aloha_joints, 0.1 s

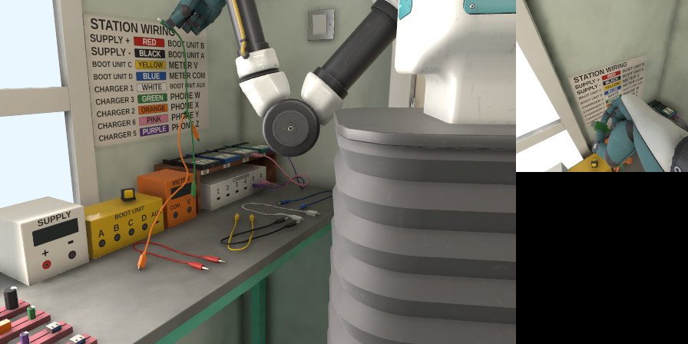R joints 34 -5 131 -30 -104 60, 484 -285 443, 70 18 -69, 34 -94 10, 5, tips 18 32 106, 18 59 108, 7 44 64, -10 43 57, -22 41 52. Torso joints 434. Base. Camera 169 580 361, 14 -96 -23, -99 -15 0
[0.595, -0.081, 2.281, -0.524, -1.817, 1.049, 0.05, 0.018, 0.032, 0.106, 0.018, 0.059, 0.108, 0.007, 0.044, 0.064, -0.010, 0.043, 0.057, -0.022, 0.041, 0.052, 0.434, 0.000, 0.000, 0.000]

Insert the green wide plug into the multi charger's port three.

[0.576, -0.069, 2.276, -0.518, -1.811, 1.050, 0.01, 0.018, 0.033, 0.105, 0.019, 0.055, 0.106, 0.007, 0.044, 0.064, -0.010, 0.043, 0.057, -0.022, 0.041, 0.052, 0.434, 0.000, 0.000, 0.000]
